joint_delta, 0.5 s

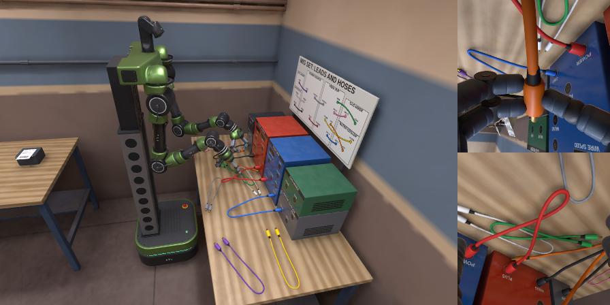R joints 14 -13 140 -4 -84 -148, 422 -275 182, 20 24 -95, -76 65 0, 126, tips 0 -75 146, 12 74 146, -12 74 147. L joints -36 11 109 -10 -67 -116, 529 -152 204, 16 -64 -76, 97 24 0, 12, tips 0 15 129, 12 -16 131, -12 -12 130. Torso joints 631. Base. Camera 159 -1371 1061, 19 80 -56, 98 -20 4

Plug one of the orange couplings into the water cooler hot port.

R500500500500500500499t500500500i500500500m500500500 L492552575528454557488t500490495i500508496m500507497 B500500500
